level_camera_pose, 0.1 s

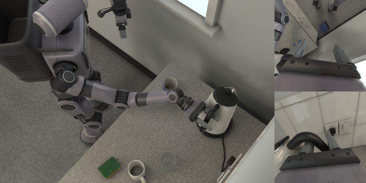R 242 1484 549, 75 0 -66, -66 5 -75, 44. L -152 1383 1004, 0 100 0, -7 0 100, 94. Camera 1756, -5 90 43, 100 6 0
R560871387575500434434505425044 L462846501500600500493500600094

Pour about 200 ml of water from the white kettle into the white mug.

R558868388575500434434509426000
